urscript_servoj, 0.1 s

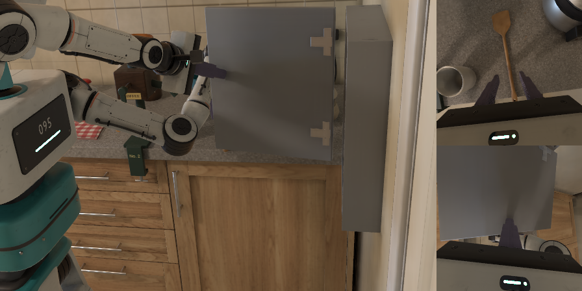R joints 148 -11 -124 90 -21 0 -92, 444 295 320, 39 82 -43, -18 -38 -90, 0. L joints 64 4 61 92 -64 -102 7, 386 614 51, 1 27 -96, 100 0 0, 57. Torso joints 377. Camera 716 -878 689, -22 88 -42, 98 21 -7
servoj([2.5872, -0.1928, -2.1563, 1.5687, -0.3644, 0.0012, -1.6007]) # right
rq_move(255) # right
servoj([1.1223, 0.0681, 1.0725, 1.6130, -1.1137, -1.7888, 0.1163]) # left
rq_move(141) # left
set_torso([0.377])

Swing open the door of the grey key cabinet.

servoj([2.5942, -0.2295, -2.1601, 1.5319, -0.3509, 0.0092, -1.5840]) # right
rq_move(254) # right
servoj([1.1224, 0.0685, 1.0727, 1.6118, -1.1137, -1.7884, 0.1169]) # left
